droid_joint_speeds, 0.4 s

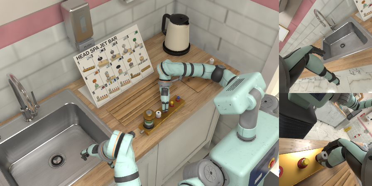R joints 89 35 -52 81 149 -110 -28, 483 -5 54, 0 -1 -100, -62 78 -1, 20, tips 13 24 104, 20 56 105, 6 56 105. L joints 133 125 -76 115 136 -125 83, 357 479 272, 0 1 -100, -91 -42 -1, 81, tips 13 10 103, 18 -89 104, 3 -90 105. Torso joints 179. Base. Camera -89 690 1118, 50 -46 -73, -68 -73 -1

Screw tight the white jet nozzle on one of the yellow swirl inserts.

[-0.14, 0.48, -0.06, 0.98, -1.47, 1.22, 1.89, 0.94, 0.000, -0.001, 0.000, 0.002, 0.000, 0.000, -0.001, -0.002, 0.001, 0.00, 0.00, -0.01, -0.01, -0.01, 0.01, -0.02, 0.00, 0.000, 0.000, 0.000, 0.000, 0.000, 0.000, 0.000, 0.000, 0.000, 0.000, 0.000, 0.000, 0.000]
